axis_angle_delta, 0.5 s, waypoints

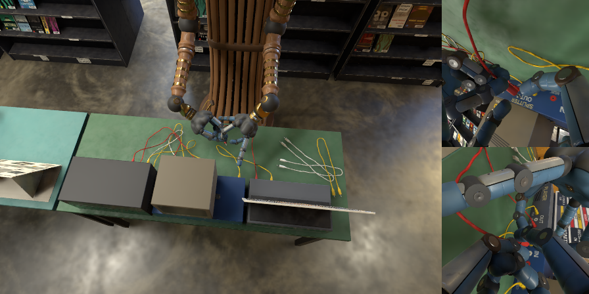R 518 -38 884, 36 84 -41, 87 -15 46, 0, tips 0 16 155, 10 0 179, 0 -24 111, -10 0 178. L 545 -16 893, 41 -63 -66, -16 66 -73, 26, tips 0 23 163, 146 0 158, 0 -23 163, -142 0 161. Base. Camera 1102 41 2061, -41 -7 -91, -10 99 -3

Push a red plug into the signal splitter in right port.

right position: 0.0 0.0 0.0; thumb: 0.0 0.3 -0.3; index: -1.5 0.1 -1.0; middle: 0.0 -0.2 0.2; ring: 1.6 0.0 -1.0
left position: -1.0 2.5 1.8; gripper: 2.6; thumb: 0.0 -0.1 0.0; index: 0.1 0.0 -0.1; middle: 0.0 0.0 0.0; ring: -0.2 0.0 -0.2
